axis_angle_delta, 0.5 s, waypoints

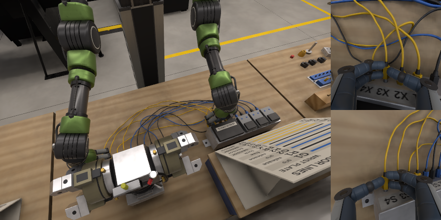R 592 -379 37, -12 35 -93, -7 93 35, 3, tips 0 -11 129, 12 8 131, -12 11 131. L 591 138 35, -9 -18 -98, 7 98 -18, 3, tips 0 10 127, 12 -10 130, -12 -11 132. Base. Camera 853 -192 691, -52 18 -84, 34 94 -1

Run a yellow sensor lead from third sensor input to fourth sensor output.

right position: 1.8 0.0 0.2; rotation: 0.06 -1.00 0.02 1.7; gripper: 0.0; thumb: 0.0 1.3 -0.7; index: 0.0 -1.3 -0.8; middle: 0.0 -1.7 -1.4
left position: 1.9 0.0 0.0; rotation: -0.04 -0.91 0.40 2.2; gripper: 0.0; thumb: 0.0 -1.4 -1.0; index: 0.0 1.2 -0.7; middle: 0.0 1.4 -0.9
base: -0.1 0.0 0.0
